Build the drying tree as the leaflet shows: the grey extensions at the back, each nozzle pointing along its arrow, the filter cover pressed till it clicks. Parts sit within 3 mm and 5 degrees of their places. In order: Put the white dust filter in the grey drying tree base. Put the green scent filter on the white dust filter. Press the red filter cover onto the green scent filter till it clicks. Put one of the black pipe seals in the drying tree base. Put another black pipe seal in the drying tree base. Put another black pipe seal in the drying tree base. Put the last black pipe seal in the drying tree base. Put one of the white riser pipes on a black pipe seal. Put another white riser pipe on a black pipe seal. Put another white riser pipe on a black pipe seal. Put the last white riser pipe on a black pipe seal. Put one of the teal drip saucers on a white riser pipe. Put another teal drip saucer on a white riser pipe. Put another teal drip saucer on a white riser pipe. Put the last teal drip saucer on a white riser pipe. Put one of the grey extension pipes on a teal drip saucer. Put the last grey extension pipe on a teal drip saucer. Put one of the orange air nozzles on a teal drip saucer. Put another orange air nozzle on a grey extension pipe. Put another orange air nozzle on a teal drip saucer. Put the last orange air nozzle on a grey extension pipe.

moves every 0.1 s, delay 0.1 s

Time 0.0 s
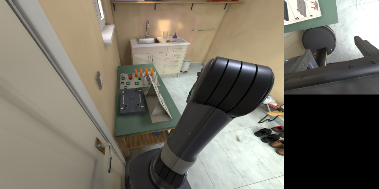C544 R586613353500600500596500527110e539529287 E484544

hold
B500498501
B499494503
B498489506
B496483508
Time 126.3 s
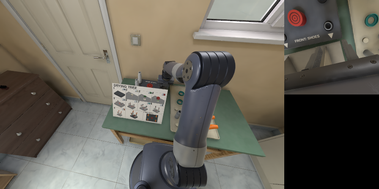C551 R547643385503598519599500483052e542539304 E510551

R549508476501500500500
R549508476501500500500
R549508476501500499500
R549508476501500499500
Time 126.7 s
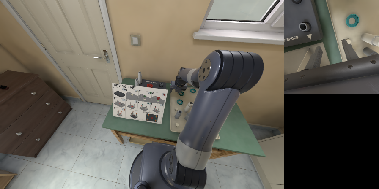C550 R568647375503598521598501483052e550536298 E510551

R548509476501500500500
R548509476501500499500
R545509478501500499500
R538510481
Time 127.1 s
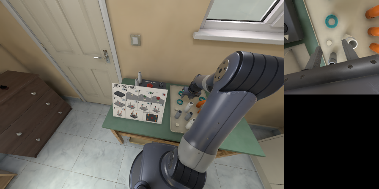C550 R589651364504597523599500483052e559535295 E510551

R526512487
R513512493
R505508497
hold
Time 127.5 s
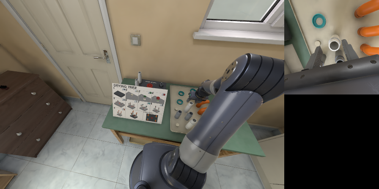C550 R599656360504597523599500483052e566537295 E510551

hold
R500499500501500500500
hold
hold
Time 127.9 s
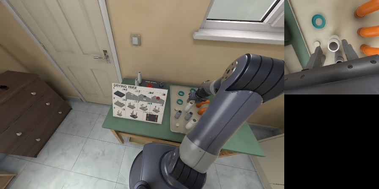C550 R599656360504597524599500483052e566538295 E510551

hold
hold
R499500499
R498500500
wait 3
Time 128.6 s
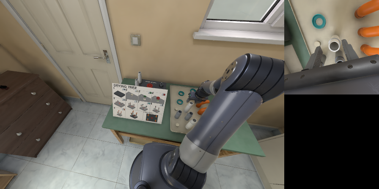C550 R599656360504597524599500483052e566538295 E510551

R502506498
R503514498
R503522499
R502526499
R501526499
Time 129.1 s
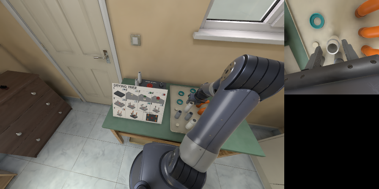C550 R599662360504597524599500483052e568540299 E510551

R500524499
R500518500
R500512500
R500506499
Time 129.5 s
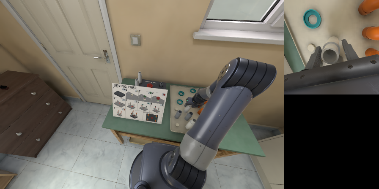C550 R600673359504597524599500483052e572545304 E510551

hold
hold
R500499500500500500460
R500499500500500500460
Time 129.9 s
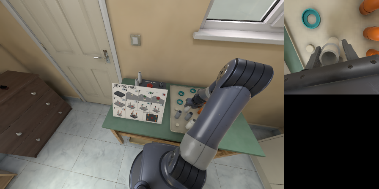C550 R600674359504597524599500483052e573546305 E510551

R500499500500500500460
R500499499500500500460
hold
hold
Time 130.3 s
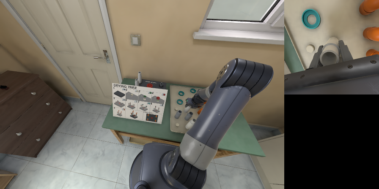C550 R600674359504597524599500483037e573546305 E510551

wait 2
R499489499
R499478500
R495471505500500499500
R491470513
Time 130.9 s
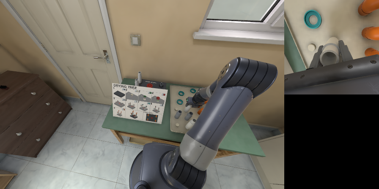C550 R600670359504597524599500483037e571544303 E510551

R483472524
R476475533
R471481538
R470485541
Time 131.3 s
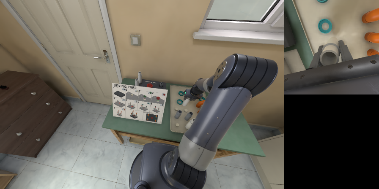C550 R593658370505597524599499483037e564540301 E510551

R470488541
R470489541
R470488542
R470488542
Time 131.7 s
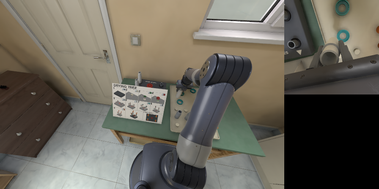C550 R579652388505597523599499483037e557544309 E510551

R470489541
R471489540
R473491537
R477494532
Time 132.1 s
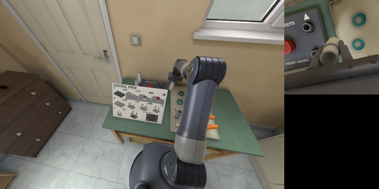C551 R566647407505597523599499483037e552551318 E510551

R484501522
R491506511
R497505504
hold
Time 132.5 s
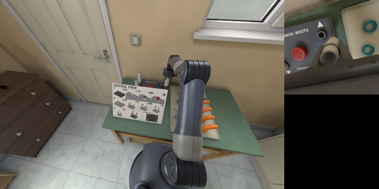C551 R559648417505597523599499483037e548558325 E510551

hold
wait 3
R501498498
hold
R501499499
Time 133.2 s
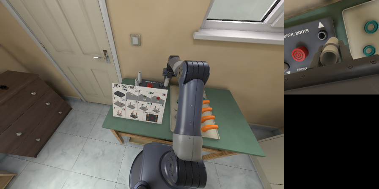C551 R559648417505597524599499483037e548558325 E510551

hold
hold
R495500506
R489501513
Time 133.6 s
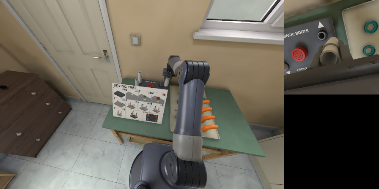C551 R559648417505597524599499483037e548558325 E510551

R485504517
R485505517
R488505513
R492505508
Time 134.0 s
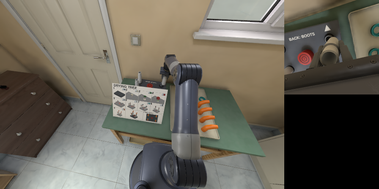C551 R553650424505597523599499483037e546565330 E510551

R497504503
R500504501
R501505499
R501508499
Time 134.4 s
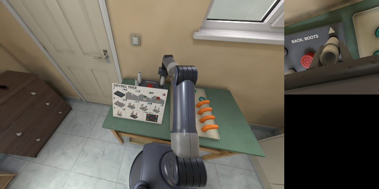C551 R551653427505597524599499483037e545568332 E510551

R500511499
R500513499
R500511499
R501507499
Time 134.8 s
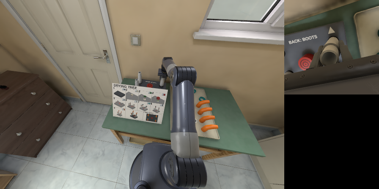C551 R551658427505597524599499483037e545570333 E510551

R501503499
hold
hold
R501500499500500500515
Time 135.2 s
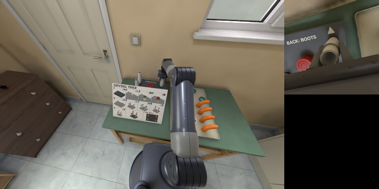C551 R551660427504597524599500483037e545571334 E510551

R500500499500500500513
hold
R500499499
hold
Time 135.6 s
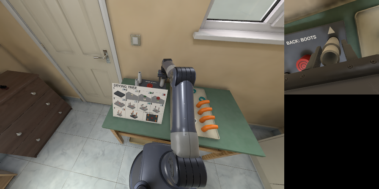C551 R551660427504597524599500483050e545571334 E510551

hold
R501488499
R501476499
R501464499
R501459496
R505463486500500501500
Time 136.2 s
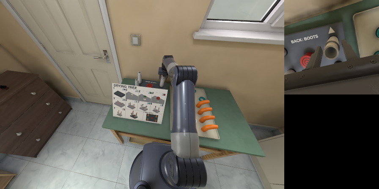C551 R551651427505597524599500483050e545567332 E510551

R510473475499500501505
R516485462498500501500
R519495453497500500500
R521502449496500500497
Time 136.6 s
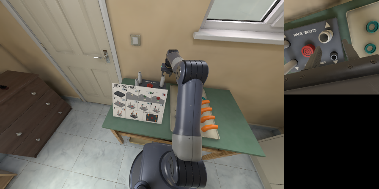C551 R555639417503597523599501483055e547555323 E510551

R521506449496500501500
R521507448496500501500
R521507448496501500500
R521508449496501500500
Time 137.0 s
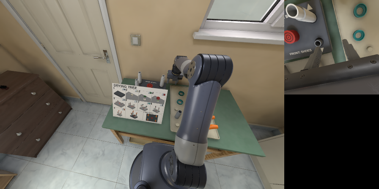C551 R564641395503598518599500483055e550543310 E510551

R521508449496500501500
R521507448496500501500
R520507449495500500500
R520508450495500500500
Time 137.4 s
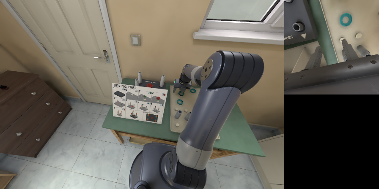C550 R573645373502599513598501482052e554536299 E510551

R521508450496500501500
R521507449496500501500
R520507450496500500500
R520508451496500500500
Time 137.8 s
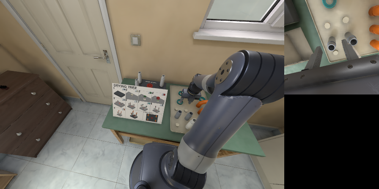C550 R582648350500600506598501482052e556532289 E510551

R520508451496500500500
R519508455497500500500
R516510461498500500500
R511512474498500500500
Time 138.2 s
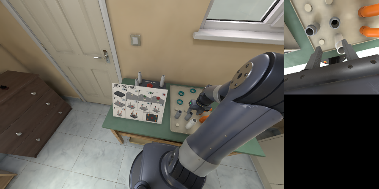C550 R590652330500600502598500482052e559530281 E510551

R506512486
R503508495
hold
hold
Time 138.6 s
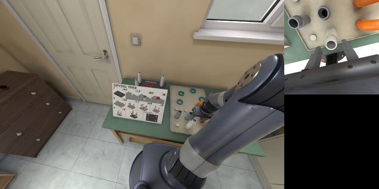C550 R593656322500600500598500483052e562530281 E510551

hold
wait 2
R499500500
hold
hold
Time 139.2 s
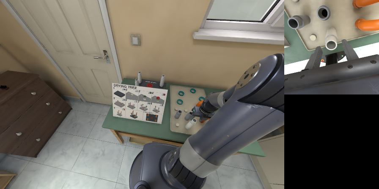C550 R593657322500600500598500483052e562530281 E510551

R500500500
hold
R500501500
R500506499
R500514499
R500522500
R500527500
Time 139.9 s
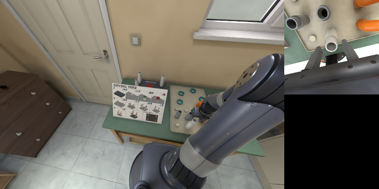C550 R593660322500600500598500482052e563532283 E510551

R500526500
R500522500
R500516500
R500511499
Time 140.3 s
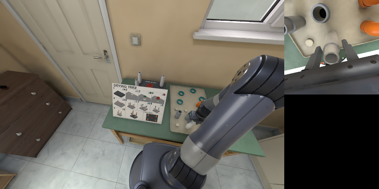C550 R593671322500600500598500482052e569537291 E510551

R500505499
hold
R500500500
R500500500500500500460
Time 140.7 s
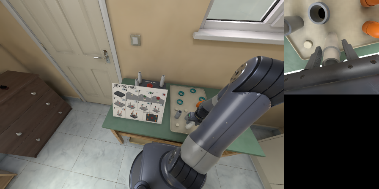C550 R593674322500600500598500482052e571538293 E510551

R500500500500500500460
R500500499500500500460
R500499499500500500462
hold
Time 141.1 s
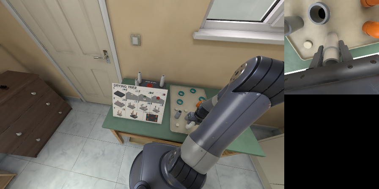C550 R593674322500600500598500482038e571538294 E510551

R500500500
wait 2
R500490500
R500479500
R499468499
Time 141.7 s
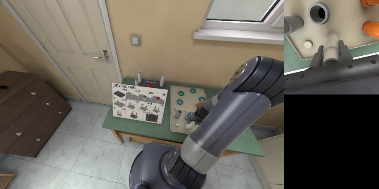C550 R593673322500600500598500482037e570537292 E510551

R499462500
R496461506
R493465514
R488471523
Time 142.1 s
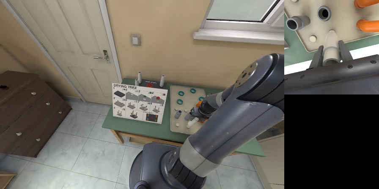C550 R592657323500600500598500482037e562531282 E510551

R484477530
R480483537
R478488542
R477492544
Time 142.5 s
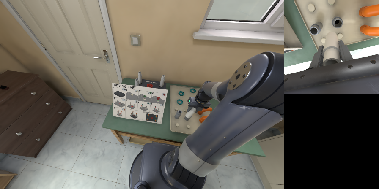C550 R586647336500600500598500482037e556530282 E510551

R476495545
R476498545
R477499544
R477500544
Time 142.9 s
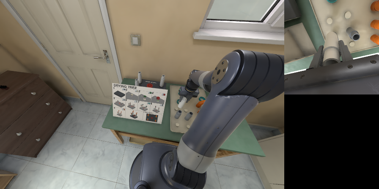C550 R575644356500600499598500482037e554533292 E510551

R477500544
R476500545
R477500544
R479502540
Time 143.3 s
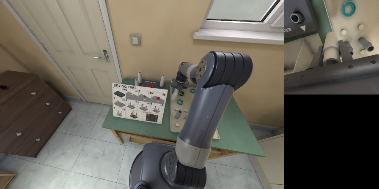C550 R565645376500600499598500482037e551540305 E510551

R482503533
R488507521
R494509511
R498506504
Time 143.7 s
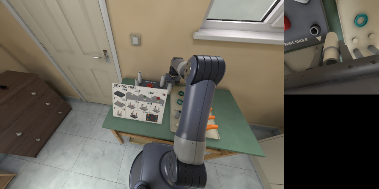C551 R557647390500600499598500482037e549548315 E510551

hold
hold
hold
hold
R501499498
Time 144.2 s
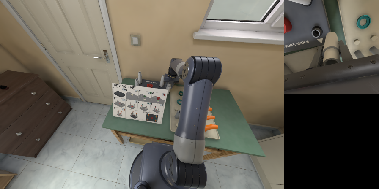C551 R557649391500600500598500482037e548549317 E510551

hold
R501498498
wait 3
R492501505
R483502511
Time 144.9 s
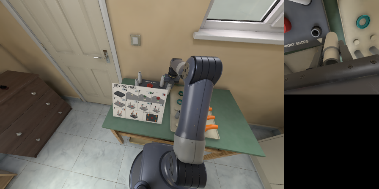C551 R557648391500600500598500482037e549549317 E510551

R477504515
R476505515
R481505511
R488505507
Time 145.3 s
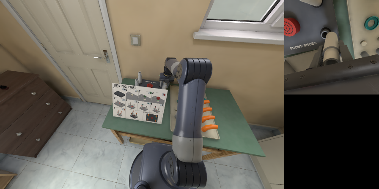C551 R548650397500600500598500482037e545553321 E510551

R495504503
R499505500
R500506499
R500508499
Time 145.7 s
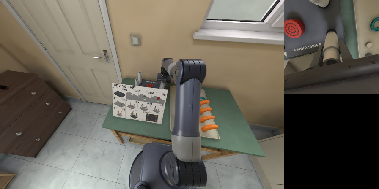C551 R545653399500600500598500482037e543556323 E510551

R500510499
R501512499
R501511499
R501508499
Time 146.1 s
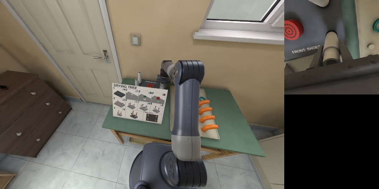C551 R545658400500600500598500482037e543558325 E510551

hold
R500501499
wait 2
R501499499
hold
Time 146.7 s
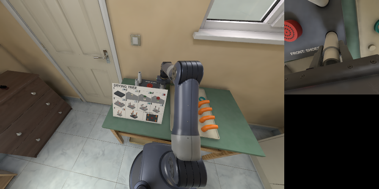C550 R545660400500600500598500482037e543558326 E510551

hold
hold
R500499499500500500514
R500499499500500500513
hold
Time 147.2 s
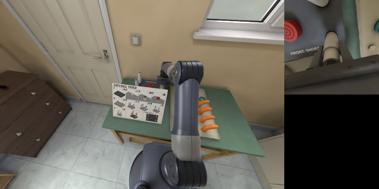C551 R545660399500600500598500482038e543558326 E510551

hold
hold
hold
R501490499
R501479499
